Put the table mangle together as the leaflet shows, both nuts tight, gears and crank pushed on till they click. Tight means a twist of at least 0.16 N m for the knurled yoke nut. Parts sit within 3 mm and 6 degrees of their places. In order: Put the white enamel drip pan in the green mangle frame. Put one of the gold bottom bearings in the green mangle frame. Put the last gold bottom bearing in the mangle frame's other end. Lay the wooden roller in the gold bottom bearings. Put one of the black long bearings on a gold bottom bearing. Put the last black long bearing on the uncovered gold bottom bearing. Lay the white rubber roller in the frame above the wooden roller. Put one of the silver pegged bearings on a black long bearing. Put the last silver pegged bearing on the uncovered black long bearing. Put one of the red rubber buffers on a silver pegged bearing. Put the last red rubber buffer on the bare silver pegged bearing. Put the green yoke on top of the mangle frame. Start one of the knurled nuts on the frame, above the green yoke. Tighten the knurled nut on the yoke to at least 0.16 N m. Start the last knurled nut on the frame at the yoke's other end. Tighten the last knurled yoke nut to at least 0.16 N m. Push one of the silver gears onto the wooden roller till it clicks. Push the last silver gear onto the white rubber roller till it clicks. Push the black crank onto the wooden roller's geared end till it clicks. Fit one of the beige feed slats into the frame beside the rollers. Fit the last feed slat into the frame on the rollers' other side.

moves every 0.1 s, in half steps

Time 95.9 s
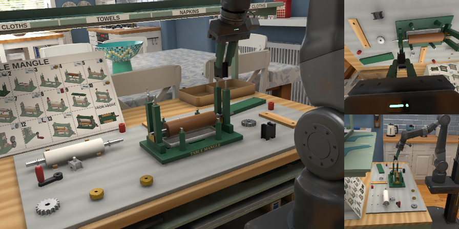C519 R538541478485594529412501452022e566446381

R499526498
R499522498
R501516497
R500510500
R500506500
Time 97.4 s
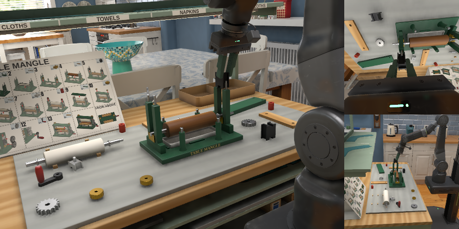C519 R538548478485595529412501452022e565446384

R499504498
R500504500
R500504500
R500506500
R500508500
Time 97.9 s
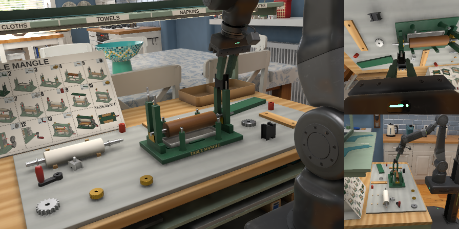C519 R538549478484594529412500452022e565446384

R502510499
R500496500
hold
R502494499
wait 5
R499500498
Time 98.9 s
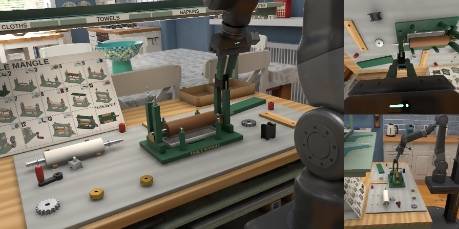C519 R538549478484594529412500452022e565446384

hold
R499502498
R499504498
R501504497
R502504499500502500500
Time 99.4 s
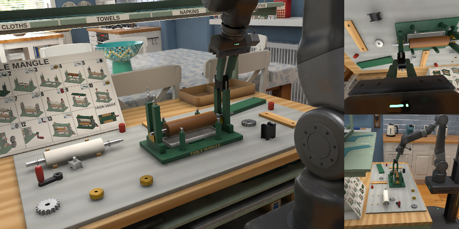C519 R538550478485594529412501452022e565446384

R502506499
R499506498
R499506498
R499508498
R501508497
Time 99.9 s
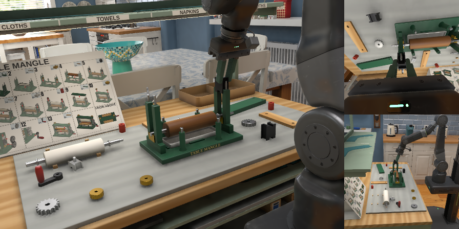C519 R538552478485594529412501453022e564447386

R501508497
R501510497
R502510499
R502510499
R502510499
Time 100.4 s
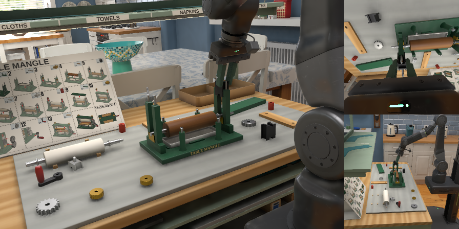C519 R538555478485594529412501452022e563447387

R502510499
R501510497
R501510497
R501512497
R502512499
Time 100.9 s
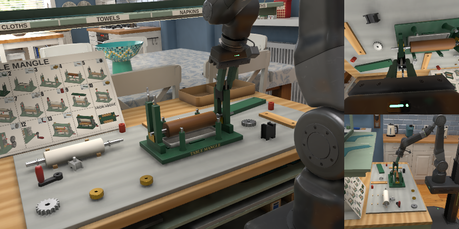C519 R538558478485594529412501453022e563447389

R502512499
R502510499
R502510499
R501510497
R501510497
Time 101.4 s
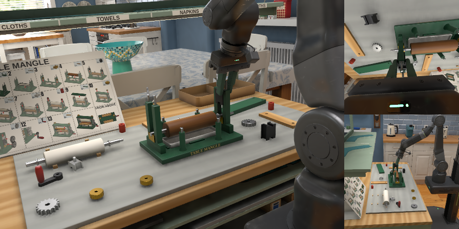C519 R538561478485594529412501452022e562448391

R501508497
R501510497
R501510497
R501510497
R499510498
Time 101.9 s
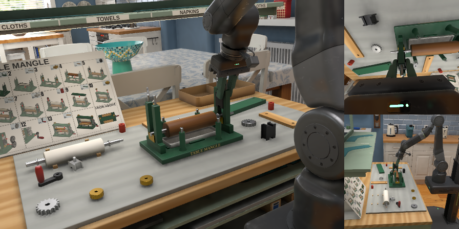C519 R538564478485594529412501453022e561448392

R499510498
R499508498
R499510498
R499512498
R501510497
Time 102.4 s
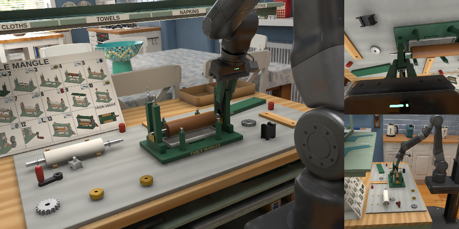C519 R538567478485595529412501453022e560449395

R503510497
R503510497
R501510497
R501510497
R501510497
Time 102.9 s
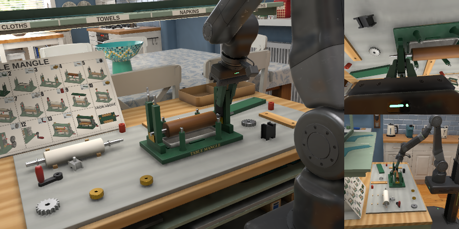C519 R538570478485594529412501452022e559449397

R501506497
R501504497
hold
hold
R501500497
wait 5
R501500497500500500516
hold
hold
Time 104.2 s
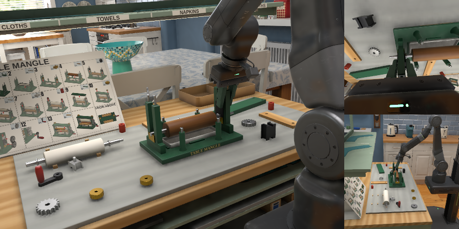C519 R538570478485594529412501452024e559449397

hold
hold
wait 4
R501494497
R504488494
R507480489
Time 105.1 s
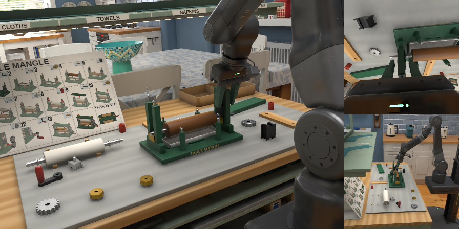C519 R538569478485594529412501452038e559449396

R511472483500500500504
R516464475
R522460467
R525462463500498500500
R528468465500494500500
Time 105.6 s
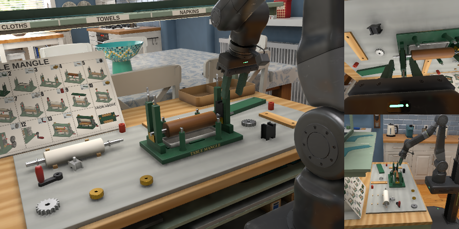C519 R543560471485594529412501452042e565446383

R528476473500488500500
R527486480499482498500
R526498489499474498500
R525506497500468500505
R526510501498464501500
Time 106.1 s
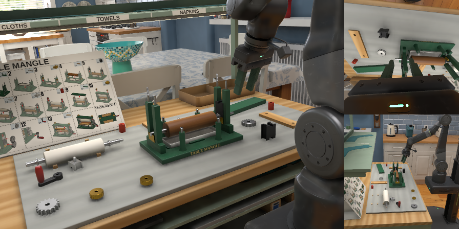C519 R550557466479594526424501436042e569446378

R526510501498462501500
R526510501500464500496
R523512500500464500500
R523510500500462500500
R526510501500462500507
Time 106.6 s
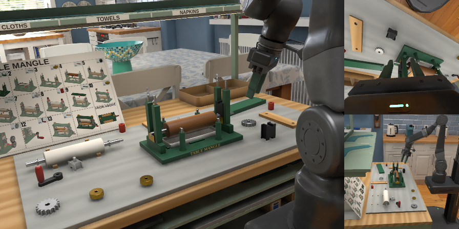C519 R557560467471594516450500413047e569446385

R527510499500464500500
R525510499500464500500
R521514499500464500500
R517518500500464500500
R515520501500464500500
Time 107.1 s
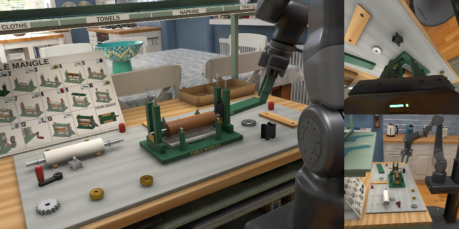C519 R563564467467594506482500402044e570448394

R514522503500462500500
R514522503502462499500
R512522504502464499504
R511520502499464498500
R510520505499464498500
